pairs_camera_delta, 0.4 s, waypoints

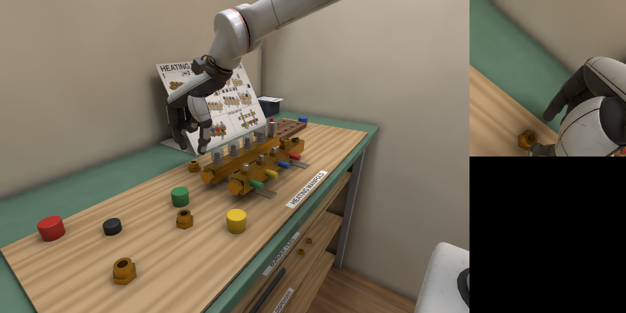R -110 -29 660, 3 91 41, -85 -19 49, 22, tips 21 36 177, 21 97 178, 9 62 105, -14 57 93, -31 56 85. Base. Camera 321, -2 -91 -41

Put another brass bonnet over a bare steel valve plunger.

position x=+0 y=+41 z=+19 rotation rx=-0.1 ry=-0.3 rz=+0.8 grip=-1 thumb thumb_x=+0 thumb_y=+0 thumb_z=+0 index index_x=+1 index_y=-2 index_z=+0 middle middle_x=+0 middle_y=+0 middle_z=+0 ring ring_x=+0 ring_y=+0 ring_z=+0 little little_x=+0 little_y=+0 little_z=+0 | base forward=+0 left=+0 turn_left=+0.0
